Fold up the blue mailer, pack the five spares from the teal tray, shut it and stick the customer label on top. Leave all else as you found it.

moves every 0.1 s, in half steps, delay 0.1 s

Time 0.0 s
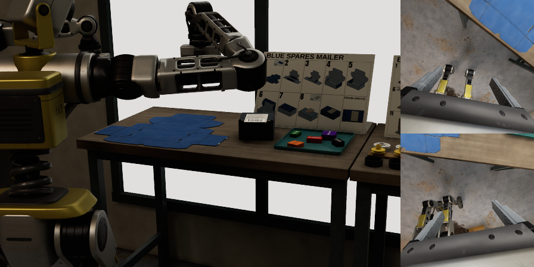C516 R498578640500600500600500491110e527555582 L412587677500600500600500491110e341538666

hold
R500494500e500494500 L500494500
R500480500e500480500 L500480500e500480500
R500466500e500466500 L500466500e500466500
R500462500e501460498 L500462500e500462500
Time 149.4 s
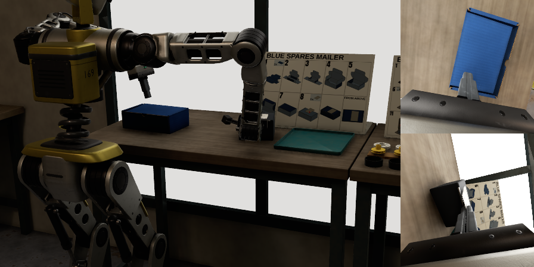C516 R542616706516509598502400509000e531546621 L444611781523597487452500413000e365538769

R496436478
R495418469
R497434476
R499470489
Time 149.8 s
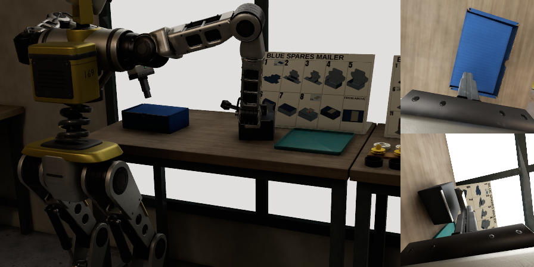C516 R542602701516510598501400510000e530530626 L444611781523597487452500413000e365538769

hold
hold
R468502543500502500500
R435504585498506499500e509540490
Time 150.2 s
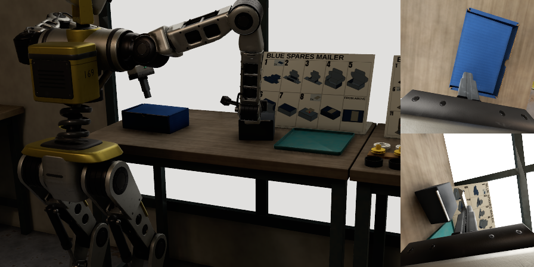C516 R541600701517509598501400509000e529525627 L444611781523597488452500413000e365538769

R418502598498508501500
R418500590496506501500
R419500586496506501500
R421502587496506501500
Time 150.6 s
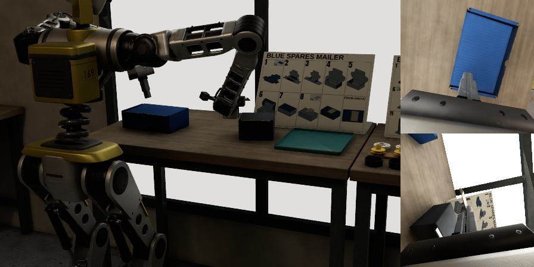C516 R525601721522511597502401511000e531538624 L444611781523597488452500413000e365538769

R420504584498508501500
R415506581497508503500
R408504577495508503500e453670557
R405504572494508500500e449642585
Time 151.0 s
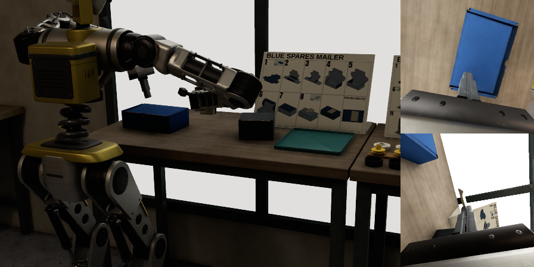C516 R508602738528514595505401513000e526575622 L444611781523597488452500413000e365538769

R402506562494508500500e438626594
R401506551495510503500e425612596
R397504542494512505500e412596597
R395502535493514504500
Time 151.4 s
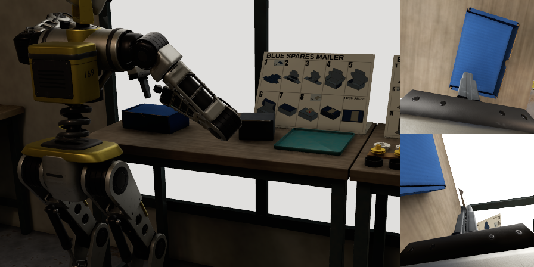C516 R487603750535518592507402516000e513603641 L444611781523597488452500413000e365538769

R393502530493514502500
R391502528493514502500
R397502529493514502500
R410500533495512503500
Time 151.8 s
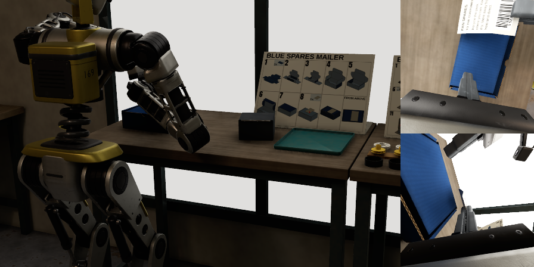C516 R464603757544524587511403521000e490618660 L444611781523597488452500413000e365538769

R440502526497508503500
R469502512498504501500
R489502503
hold
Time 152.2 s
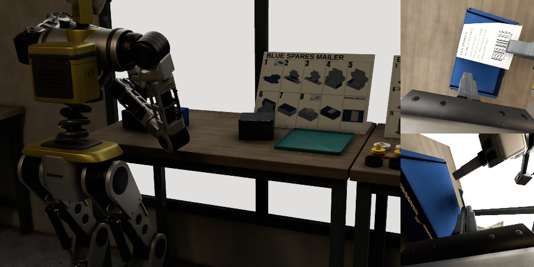C516 R453603761549526583513403523000e474620670 L444611781523597488452500413000e365538769

hold
R502500501
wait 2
R499510498 L500500500500500500528
R496520493
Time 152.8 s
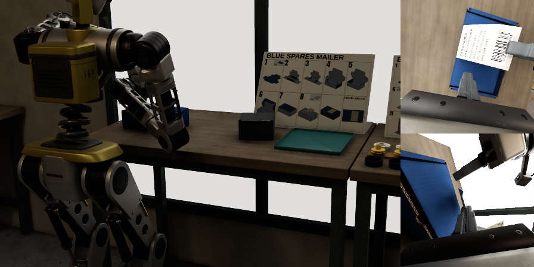C516 R453603761548526584513403523000e474620670 L444611781523597488452500413000e365538769

R496522493e507500492
R497520497
R497522495
R495524490 L505502497
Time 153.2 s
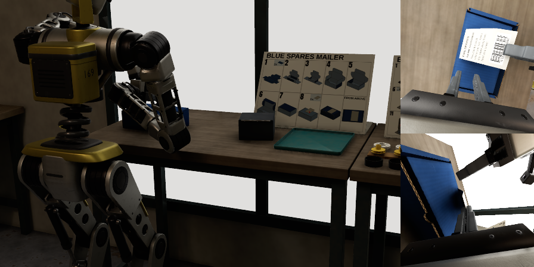C516 R452608760548526584513403523000e475620668 L444611781523597488452500413028e365538769

R495526490 L532506483
R496528493 L564512469500502500500e562502494
R497528495 L576526462499504502500
R497524495 L566536468
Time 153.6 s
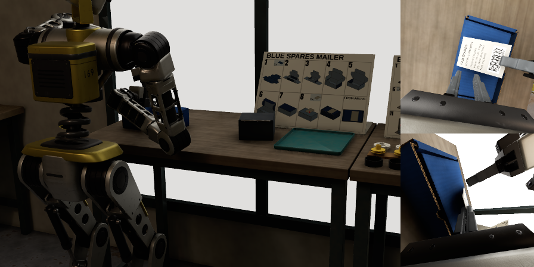C516 R451613758548526584513403523000e475621665 L451613778523596487451500413028e371539768

R497516497 L540538479
L516530494
L502518501
hold
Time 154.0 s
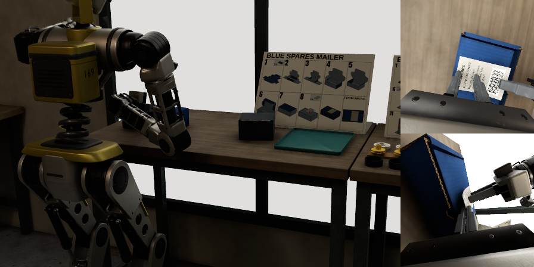C516 R451617758548526583513404523000e475621664 L460619774522597487450499413029e381543766

hold
R500494500500500500514
R499490498500500500509
R493488483
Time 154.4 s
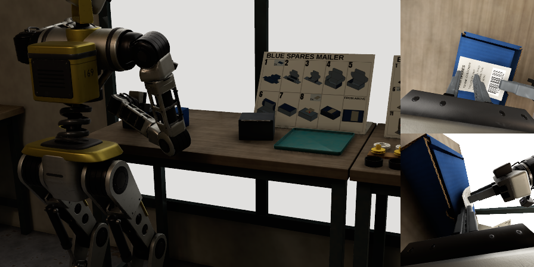C516 R451616758549526583513403523013e475621664 L460619774522597487450500413028e381543767

R485486468
R480488463 L500514500500502500500
R482490469e501502498
R489494482e506500506
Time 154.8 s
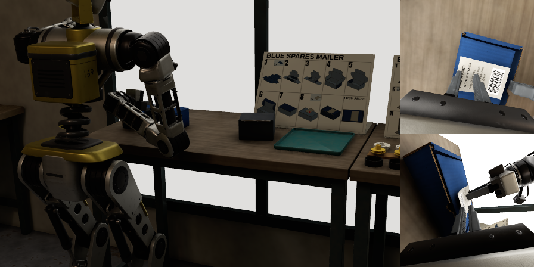C516 R448614752548526584513403523008e474622661 L460619774522597488450501413027e381543766

L501510498
L501498498
L499484498
L493476488
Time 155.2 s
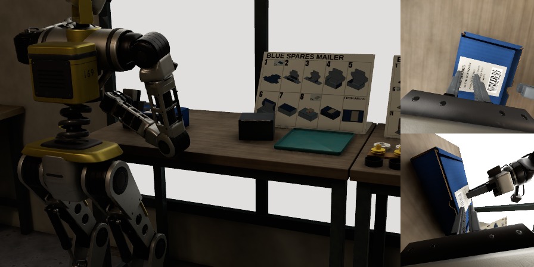C516 R447613750548526583513403523008e474622662 L460619774522597488450500414028e381543767

L483476472e479472502
L472490454e474470503
L466502446
L476514461
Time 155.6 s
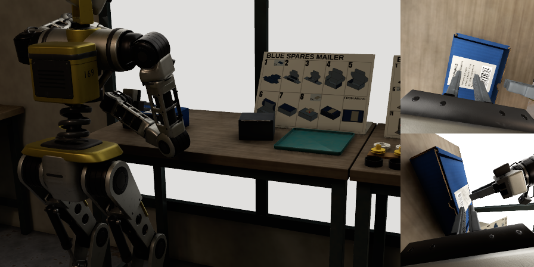C516 R447613750548526583513403523008e474622662 L457615768522597487449500414028e377538767

L489522482
L497528495
L501526498
L500516500
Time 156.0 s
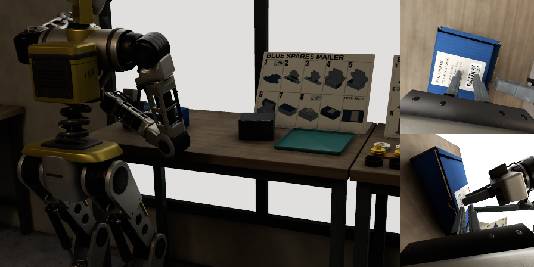C516 R447613750548526583513403523008e474622662 L453619762522597487450500414028e375538767

L500510500
L500490500
L502470501
L502466501e497478497
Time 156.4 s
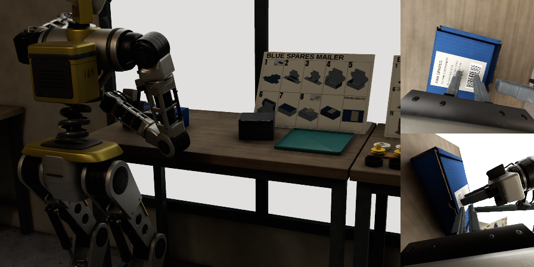C516 R447613750548526583513403523008e474622662 L453619762522597487450500414028e374539767

L500480500
hold
hold
hold
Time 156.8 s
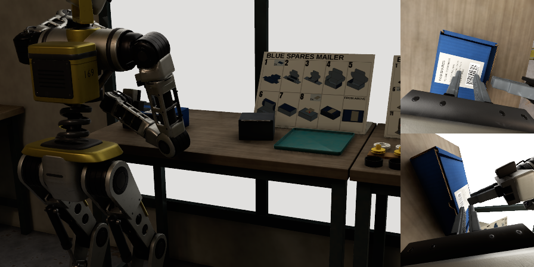C516 R447613750548526583513403523008e474622662 L454614763522597487449500414028e374536767

R525468499 L485466514
R554438500 L466436529
R580436499 L449430539
R586454499 L443446537e440476498
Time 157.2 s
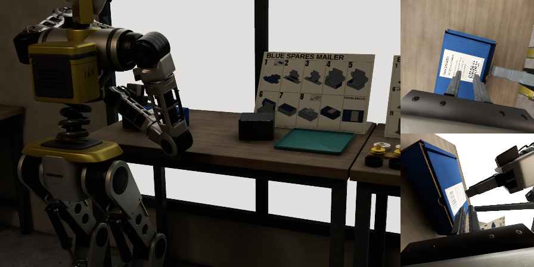C516 R452607750548526583513404523008e477621663 L450607766522597487450500414028e369533767

R557476498 L461470524e461482497
R521492498 L485490508
hold
hold
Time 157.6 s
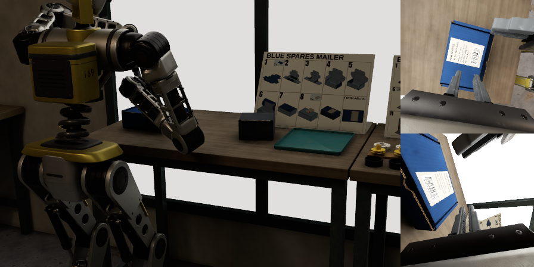C516 R464600750548526584513404523008e486619661 L442600771522597487449500414028e361529767

R540484500500500500540 L473482521500500500540
R580468499500500500540e563476486 L441464543500500500540
R600460501500500500540e581464483 L426456551500498500540
R601462504500500500532 L432462544500500500514
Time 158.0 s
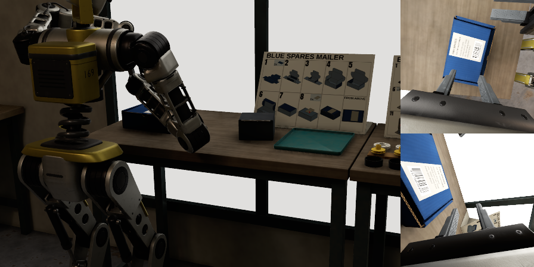C516 R473597750548526583513404523048e492616660 L436596775522597487449500414066e355529766

R595464497 L458476527
R580468491 L484492510
R553476491
R526488495
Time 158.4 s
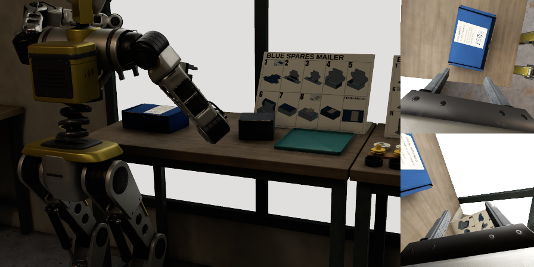C516 R492590749548526584513404523080e507608654 L427591781523597487450500414080e347528765

R509496498
hold
hold
hold
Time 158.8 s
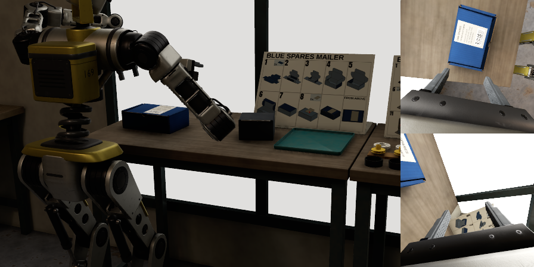C516 R496588749548526584513404523080e509606653 L427591781522597487449500414080e347528765

hold
hold
hold
hold
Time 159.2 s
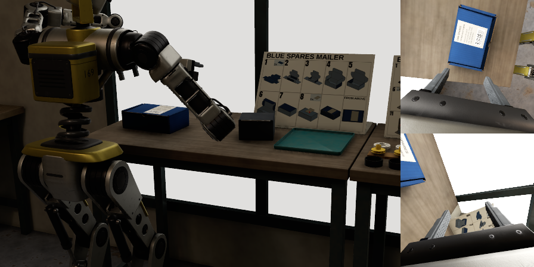C516 R496588749548526583513404523080e509606653 L427591781522597487450500414080e347528765

hold
hold
hold
hold
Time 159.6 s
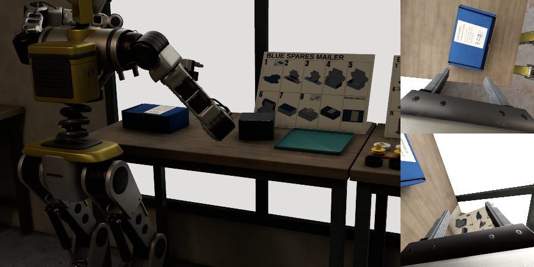C516 R496588749548526583513404523080e509606653 L427591781522597487449500414080e347528765

done
